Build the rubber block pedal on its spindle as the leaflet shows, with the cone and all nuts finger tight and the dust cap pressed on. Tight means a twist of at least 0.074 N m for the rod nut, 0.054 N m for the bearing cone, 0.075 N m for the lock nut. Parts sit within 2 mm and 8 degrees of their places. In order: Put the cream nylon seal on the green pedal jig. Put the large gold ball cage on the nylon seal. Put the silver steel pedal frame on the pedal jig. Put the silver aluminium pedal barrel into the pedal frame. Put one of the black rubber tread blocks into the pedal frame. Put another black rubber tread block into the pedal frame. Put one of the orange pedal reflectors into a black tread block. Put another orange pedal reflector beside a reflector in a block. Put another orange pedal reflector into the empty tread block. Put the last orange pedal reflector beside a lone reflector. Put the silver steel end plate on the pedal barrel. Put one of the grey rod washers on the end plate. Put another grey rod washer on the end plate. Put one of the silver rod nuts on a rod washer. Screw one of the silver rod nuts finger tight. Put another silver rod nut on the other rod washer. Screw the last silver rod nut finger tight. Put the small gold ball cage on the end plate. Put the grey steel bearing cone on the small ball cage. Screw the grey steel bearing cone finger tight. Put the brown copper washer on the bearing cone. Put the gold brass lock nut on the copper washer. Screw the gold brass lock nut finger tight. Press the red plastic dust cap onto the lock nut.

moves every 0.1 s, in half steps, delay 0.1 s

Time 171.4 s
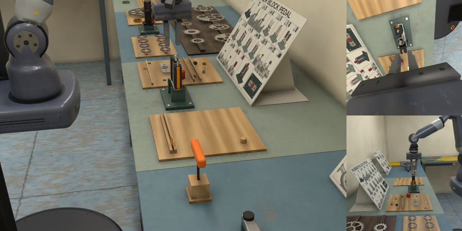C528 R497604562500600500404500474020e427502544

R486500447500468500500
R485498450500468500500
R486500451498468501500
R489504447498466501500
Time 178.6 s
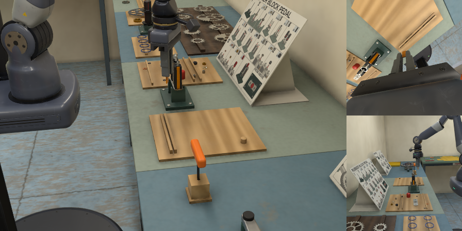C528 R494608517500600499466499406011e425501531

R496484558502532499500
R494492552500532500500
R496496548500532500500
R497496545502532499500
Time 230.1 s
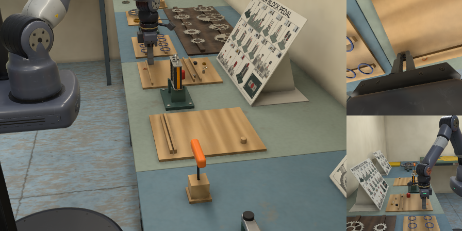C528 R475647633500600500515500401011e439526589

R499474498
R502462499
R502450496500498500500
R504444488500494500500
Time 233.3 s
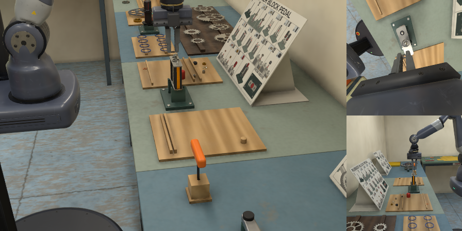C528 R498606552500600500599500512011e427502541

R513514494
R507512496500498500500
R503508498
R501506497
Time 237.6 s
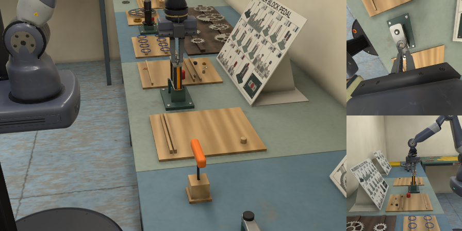C528 R501613550500600500599500516011e433504541

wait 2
R497502499
R497504499
R498504501
R498504501500500500507
hold
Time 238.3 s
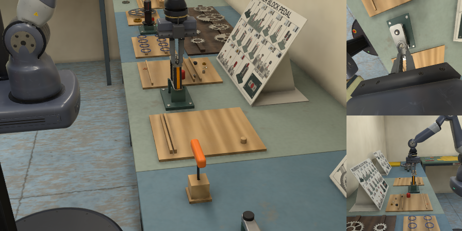C528 R501614550500600500599500516010e434504542

hold
hold
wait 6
R499492498
R501484497
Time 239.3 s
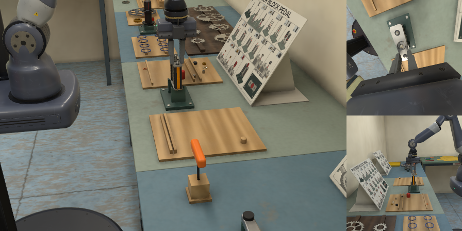C528 R500615551500600500599500516018e434505542

R501476497
R501470502
R507466514
R517470532
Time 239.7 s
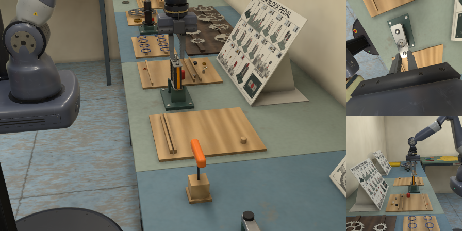C528 R501610551500600500599500516018e431503541

R528484549
R537498562
R538512571500498500500
R536524572
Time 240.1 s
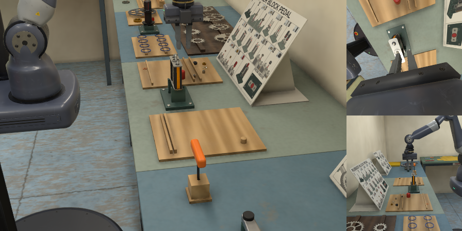C528 R507606561500600500599500516018e435505545

R530534574
R526538574
R524538571
R523538566502498499500
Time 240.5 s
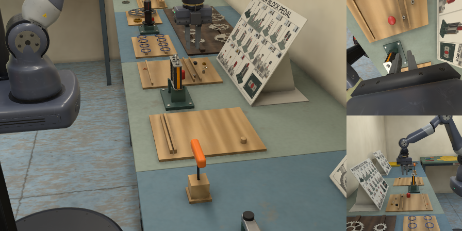C528 R514613577500600500599501516018e445512554

R522536565
R523536566
R525536565500498500500
R524536561
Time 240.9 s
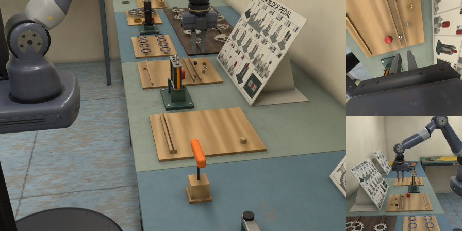C528 R519620590500600500598500517018e453521562

R519536553
R515536543
R509538528
R502538513
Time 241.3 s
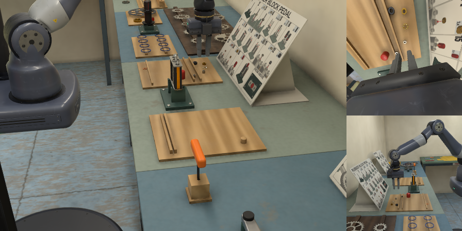C528 R524630605499600499598501518018e459530570

R498536504
R498532501
R499524498
R497516499
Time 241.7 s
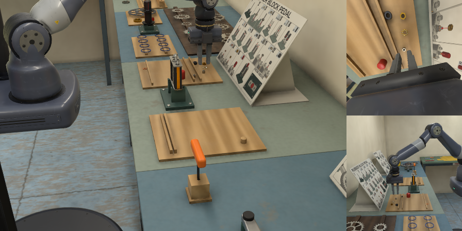C528 R525638607499600500598501518018e462535573

R496510498
R496508498
R499506498
R499506498
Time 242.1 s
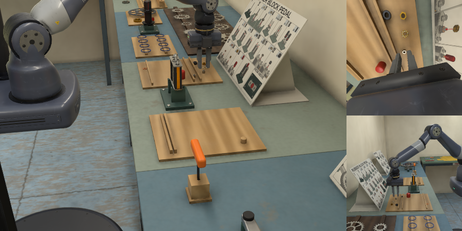C528 R524641607500600500598500518018e462536573

R497506499
R496506498
hold
R499500498
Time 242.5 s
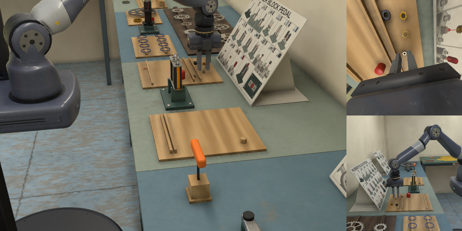C528 R524643607500600500598500518018e463537573

hold
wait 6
R498496497
hold
hold
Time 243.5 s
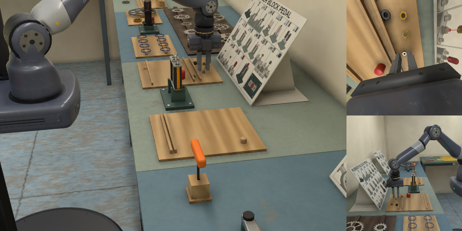C528 R524643607500600500598500518018e463537573

hold
R497500499
hold
R499502498
R499502498
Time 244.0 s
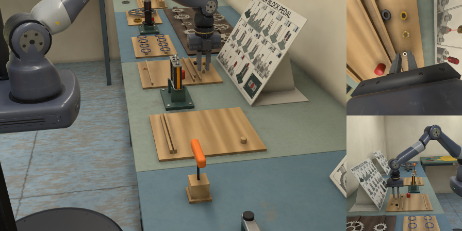C528 R524644607500600500598500518018e463537573

R499504498
R500504500
R500504500
R498504501
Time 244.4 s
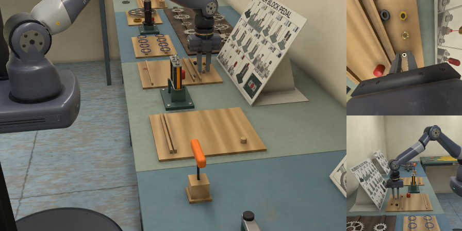C528 R525645607500600500598500518018e463538574

hold
R499500498
hold
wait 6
R499498498500498500494
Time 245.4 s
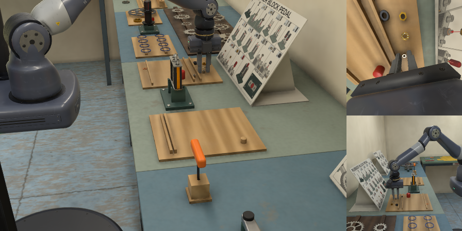C528 R525646608500600500598500518018e464539574

hold
hold
R499498498502502499496
hold
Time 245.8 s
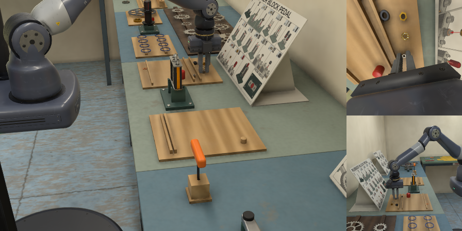C528 R525646608500600500598500519009e464539574

R498498497500500500497
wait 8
R497494499
R497486499
R496474498
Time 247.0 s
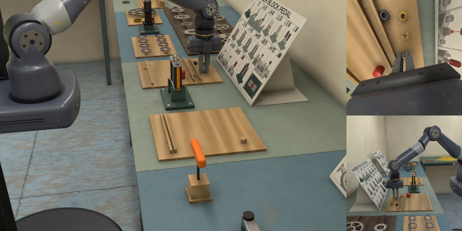C528 R525646607500600500598500518009e464539574

R497462495
R497450492500498500500
R494442487500494500500
R488442472500484500500
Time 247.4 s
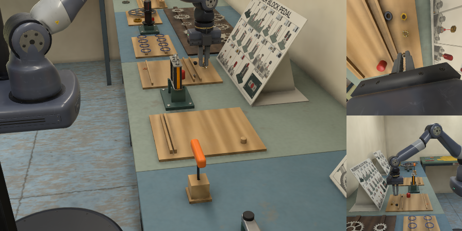C528 R524638607500600500598500519009e461534572

R484444455500474500500
R481450447500470500500
R477454448500468500500
R475456449500468500500
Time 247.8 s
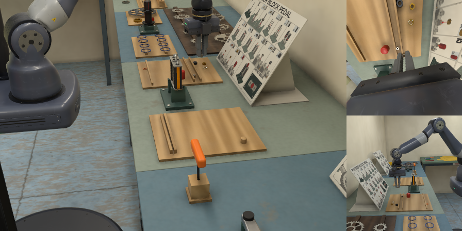C528 R521626599500600500593500536009e456525566

R475456449500468500500
R474456447500468500500
R474458447500468500500
R474458447498470501500
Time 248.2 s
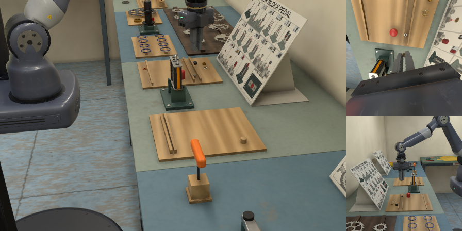C528 R516616588500600500582500558009e448516559

R476458446498470501500
R478466452500472500500
R478476460500476500500
R477486470500478500500
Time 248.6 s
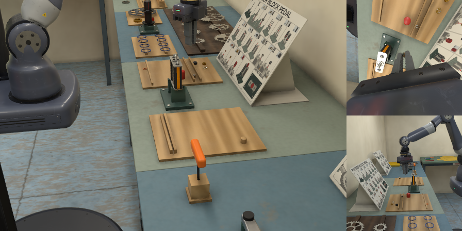C528 R511608577500600500566500575009e441509552

R478494474500480500500
R476500478498482501500
R474502479498480501500
R474500479500480500500
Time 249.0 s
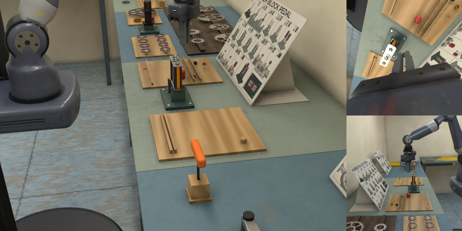C528 R506607571500600500554500584009e436506549

R473502477500482500500
R477502480500484500500
R480502485500486500500
R485504488500490500500
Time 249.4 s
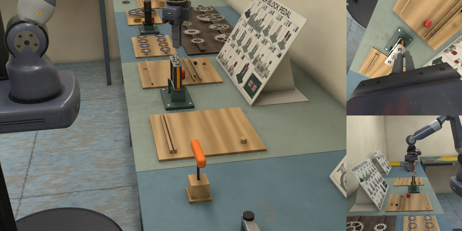C528 R501607567500600500541500591009e432504547

R489506491500494500500
R494508494500496500500
R496508498
R499508498
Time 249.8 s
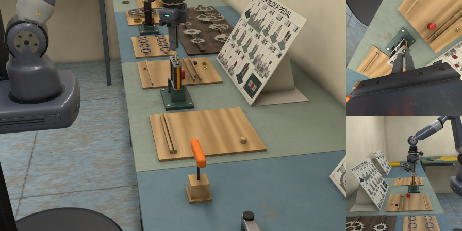C528 R498609565500600500536500593009e430503546

R499508498
R499506498
R499504498
R499504498
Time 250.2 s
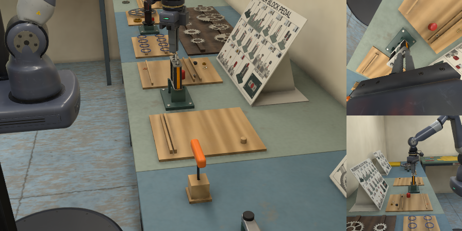C528 R498610565500600500536500593009e431504546

hold
hold
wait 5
R501500497
hold
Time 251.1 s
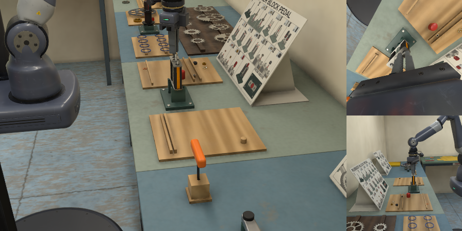C528 R498611565500600500536500593009e431504546

R499502498
R497504499
R497504499
R499504498
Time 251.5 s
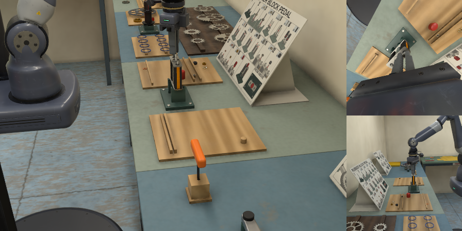C528 R498612565500600500536500593009e432504547

hold
R499502498
hold
hold
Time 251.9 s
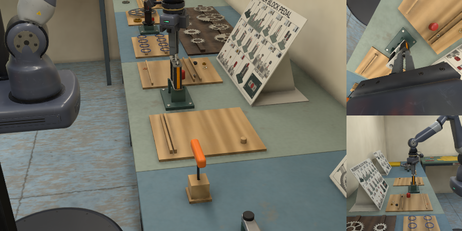C528 R498613565500600500536500593009e432504547

hold
hold
hold
R499502498
hold
R497504499
hold
R499506498
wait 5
R497506499500520500500
R497506499500542500500
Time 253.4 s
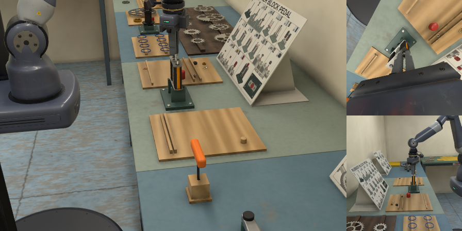C528 R498613565500600500536500593009e432504547

R497506499500564500500
R496506498501582502500
R496506498501592502500
R497506499500592500500
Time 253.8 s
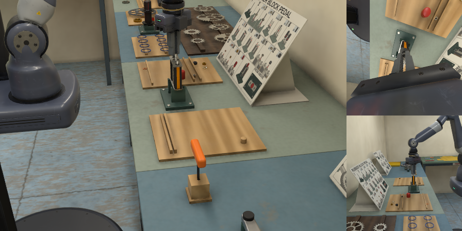C528 R498613565500600500579500562009e432504547

R499506498500592500500
R499504498501592502500
R499504498501592502500
R499504498500594500500
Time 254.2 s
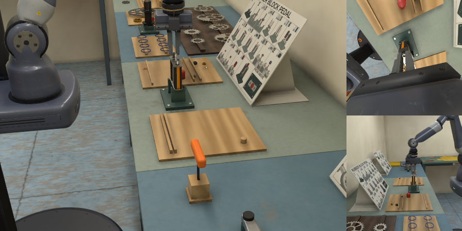C528 R498613565500600500600500497009e432504547

R499504498500594500500
R499504498500592500500
R499504498500594500500
R499504498501592502500
